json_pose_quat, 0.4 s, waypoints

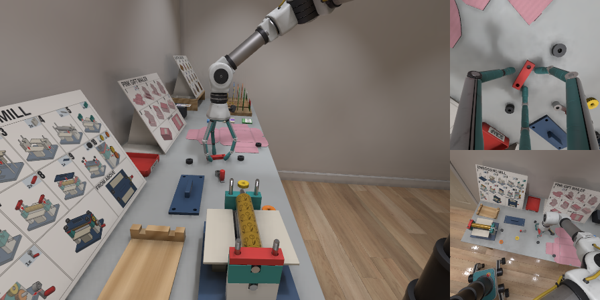R 366 -615 12, 0 0 -100, 3 100 0, 50, tips 0 -32 199, 27 16 199, -27 16 199. Base. Camera 633 127 364, -34 -86 -38, -93 35 5
{"arm": {"position": [0.366, -0.615, 0.012], "rotation": [0.001, -0.013, -1.000, -0.001], "gripper": 0.050, "thumb": [0.000, -0.032, 0.199], "index": [0.027, 0.016, 0.199], "middle": [-0.027, 0.016, 0.199]}, "base": [0.000, 0.000, 0.000]}

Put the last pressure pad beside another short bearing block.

{"arm": {"position": [0.366, -0.615, 0.013], "gripper": 0.021, "thumb": [0.000, -0.015, 0.199], "index": [0.013, 0.007, 0.199], "middle": [-0.014, 0.007, 0.199]}}
